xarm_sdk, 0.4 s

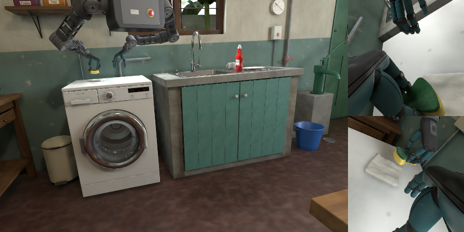R 403 -29 954, 6 4 -100, 78 63 7, 76, tips 15 1 124, 21 92 126, 4 92 125, -12 93 122. L 543 119 936, 0 0 -100, 14 99 0, 26, tips 17 -6 124, 22 -47 125, 4 -48 126, -13 -50 123. Base. Camera -1284 661 1023, 78 -56 -28, -59 -80 -5
right.set_servo_cartesian([403.4, -29.2, 954.0, 175.9, 0.2, 128.8])
right.set_gripper_position(671)
right.move_thumb(15.2, 1.4, 124.3)
right.move_index(21.2, 92.3, 125.5)
right.move_middle(4.3, 92.2, 124.9)
right.move_ring(-12.3, 92.9, 121.8)
left.set_servo_cartesian([542.6, 119.2, 936.3, -179.9, 0.2, 171.7])
left.set_gripper_position(232)
left.move_thumb(16.7, -6.4, 124.4)
left.move_index(21.8, -47.4, 124.7)
left.move_middle(3.7, -47.8, 125.8)
left.move_ring(-12.8, -49.9, 122.8)
base.move(0.0, 0.0, 0.0)

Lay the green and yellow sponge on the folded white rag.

right.set_servo_cartesian([403.5, -28.9, 954.2, 175.9, 0.2, 128.8])
right.set_gripper_position(674)
right.move_thumb(15.2, 1.2, 124.3)
right.move_index(21.2, 92.5, 125.4)
right.move_middle(4.2, 92.2, 124.9)
right.move_ring(-12.2, 92.4, 121.8)
left.set_servo_cartesian([516.3, 123.8, 934.3, -180.4, 0.1, 156.5])
left.set_gripper_position(101)
left.move_thumb(15.8, -23.1, 123.4)
left.move_index(20.1, -42.1, 122.9)
left.move_middle(4.3, -43.6, 123.6)
left.move_ring(-12.1, -47.6, 121.7)
base.move(0.0, -0.1, 0.0)
